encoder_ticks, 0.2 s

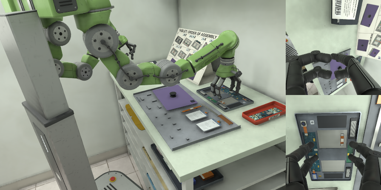R joints 24 27 40 44 124 143 -56, 577 -422 45, 1 0 -100, -91 41 0, 82, tips 18 -53 147, 18 45 146, -18 46 146, -18 -48 147. L joints 4 -27 81 87 131 164 -95, 470 131 179, 35 -34 -87, 75 -45 48, 0, tips 0 0 147, 18 -11 108, -18 -11 108, -18 11 109. Torso joints 660. Base. Camera -306 -848 540, 58 68 -45, 72 -68 -12
2326,2350,2503,2554,3455,3678,1405,82,18,-53,147,18,45,146,-18,46,146,-18,-48,147,2093,1740,2966,3038,3534,3909,971,0,0,0,147,18,-11,108,-18,-11,108,-18,11,109,660,0,0,2048

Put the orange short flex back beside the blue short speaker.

2345,2320,2525,2563,3448,3686,1380,64,18,-45,147,18,32,131,-18,33,132,-18,-37,137,2092,1740,2966,3039,3534,3909,971,0,0,0,147,18,-12,108,-18,-11,108,-18,11,109,660,0,0,2048
